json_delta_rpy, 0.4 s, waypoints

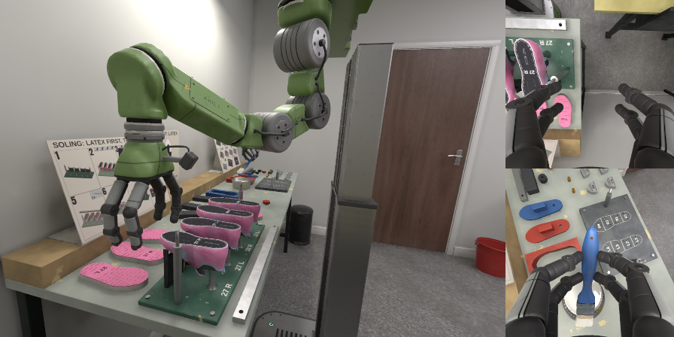R 412 -651 998, -20 -46 -87, -94 33 4, 17, tips 19 -16 146, 18 17 146, -18 12 146, -18 -18 145. L 298 537 1036, 0 0 -100, 0 100 0, 84, tips 18 50 146, 18 -50 146, -18 -51 146, -18 50 146. Base. Camera 35 865 1219, 23 -95 -18, -97 -25 5

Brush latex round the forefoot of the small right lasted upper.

{"right": {"position": {"x": -2.1, "y": 116.5, "z": 18.0}, "rotation": {"roll": 0.5, "pitch": 0.4, "yaw": 6.0}, "grip": 0.02, "thumb": {"thumb_x": -0.2, "thumb_y": 27.4, "thumb_z": -14.6}, "index": {"index_x": 0.0, "index_y": -38.5, "index_z": -23.1}, "middle": {"middle_x": 0.0, "middle_y": -38.0, "middle_z": -25.2}, "ring": {"ring_x": 0.0, "ring_y": 36.0, "ring_z": -20.0}}, "left": {"position": {"x": -0.4, "y": 1.6, "z": -0.5}, "rotation": {"roll": -0.1, "pitch": 0.0, "yaw": 0.0}, "thumb": {"thumb_x": 0.0, "thumb_y": 0.1, "thumb_z": 0.0}, "index": {"index_x": 0.0, "index_y": -0.8, "index_z": -0.1}, "middle": {"middle_x": 0.0, "middle_y": 0.1, "middle_z": 0.0}, "ring": {"ring_x": 0.0, "ring_y": 0.7, "ring_z": 0.0}}, "base": {"forward": 0.2, "left": -0.4, "turn_left": 0.0}}
